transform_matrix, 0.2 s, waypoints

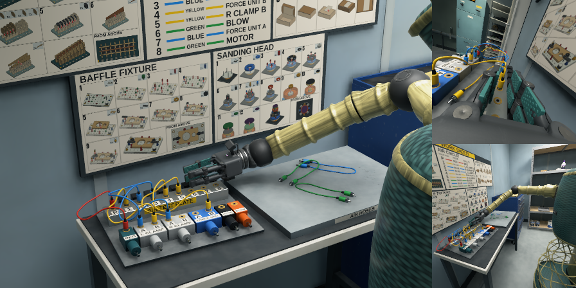R 922 -44 96, 24 96 -11, 97 -25 0, 25. Base. Camera -415 921 931, 72 -57 -41, -63 -78 -2
matrix: 0.030 0.969 0.244 0.922 0.106 -0.246 0.964 -0.044 0.994 -0.003 -0.110 0.096; gripper: 0.025
base: 0.000 0.000 0.000

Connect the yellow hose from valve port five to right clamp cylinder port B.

matrix: 0.040 0.969 0.243 0.915 0.128 -0.246 0.961 -0.071 0.991 -0.007 -0.134 0.116
